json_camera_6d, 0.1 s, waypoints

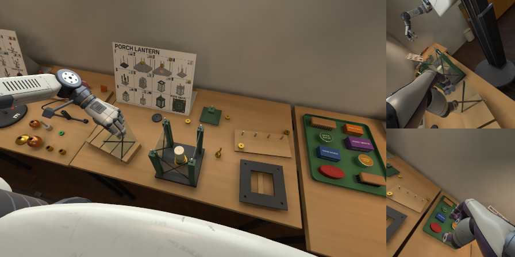R 482 45 391, 0 57 82, 26 -79 55, 22, tips 15 21 124, 15 73 125, 6 43 74, -10 40 66, -21 40 59. L -291 19 641, 14 62 77, -88 -27 38, 22, tips 15 -28 124, 24 -65 125, 6 -65 125, -10 -40 65, -21 -39 60. Base. Head 14 55. Camera 1454, 0 -57 -82
{"right": {"position": [0.482, 0.045, 0.391], "rotation": [-0.966, -0.212, 0.148, 0.258, -0.793, 0.551], "gripper": 0.022, "thumb": [0.015, 0.021, 0.124], "index": [0.015, 0.073, 0.125], "middle": [0.006, 0.043, 0.074], "ring": [-0.010, 0.040, 0.066], "little": [-0.021, 0.040, 0.059]}, "left": {"position": [-0.291, 0.019, 0.641], "rotation": [-0.447, 0.736, -0.509, -0.883, -0.271, 0.383], "gripper": 0.022, "thumb": [0.015, -0.028, 0.124], "index": [0.024, -0.065, 0.125], "middle": [0.006, -0.065, 0.125], "ring": [-0.010, -0.040, 0.065], "little": [-0.021, -0.039, 0.060]}, "base": [0.000, 0.000, 0.000], "head": [0.240, 0.961]}

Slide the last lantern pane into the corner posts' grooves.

{"right": {"position": [0.481, 0.044, 0.392], "rotation": [-0.966, -0.211, 0.149, 0.258, -0.793, 0.552], "gripper": 0.022, "thumb": [0.015, 0.021, 0.124], "index": [0.015, 0.073, 0.125], "middle": [0.006, 0.044, 0.074], "ring": [-0.010, 0.040, 0.065], "little": [-0.021, 0.040, 0.060]}, "left": {"position": [-0.292, 0.020, 0.643], "rotation": [-0.450, 0.733, -0.511, -0.882, -0.275, 0.382], "gripper": 0.022, "thumb": [0.015, -0.028, 0.124], "index": [0.023, -0.065, 0.126], "middle": [0.006, -0.066, 0.126], "ring": [-0.010, -0.040, 0.066], "little": [-0.021, -0.039, 0.060]}, "base": [0.000, 0.000, 0.001], "head": [0.251, 0.958]}
